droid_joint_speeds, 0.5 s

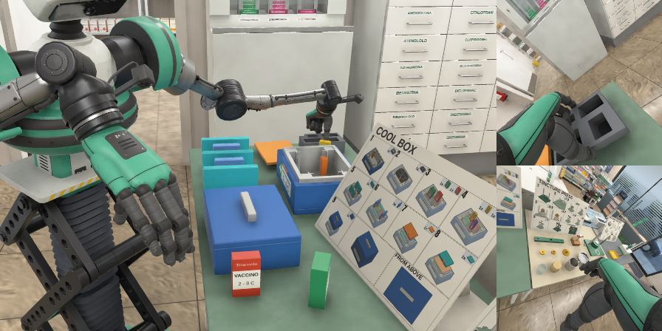R joints 76 59 -48 110 -118 89 -139, 529 -250 310, 0 0 -100, 100 0 0, 96, tips 15 -12 123, 21 106 124, 4 106 125, -13 107 122, -28 104 102. L joints 19 52 32 50 -5 -91 84, 239 805 42, 0 0 -100, 70 -71 0, 55, tips 15 1 125, 15 -95 126, 6 -44 67, -9 -40 59, -21 -40 54. Torso joints 276. Base. Camera 922 -587 630, -53 74 -41, 81 59 1

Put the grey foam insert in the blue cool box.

[0.00, 0.00, 0.00, 0.00, 0.00, 0.00, 0.00, 0.00, 0.000, 0.000, 0.000, 0.000, 0.000, 0.000, 0.000, 0.000, 0.000, 0.000, 0.000, 0.000, 0.000, 0.000, 0.000, -0.19, 0.06, 0.21, 0.62, 0.09, -0.43, -0.33, 0.58, 0.000, 0.000, 0.000, 0.000, 0.000, 0.000, 0.000, -0.002, -0.008, -0.001, -0.003, -0.005, -0.001, -0.002, -0.002, 0.000, 0.000, 0.000, 0.000]
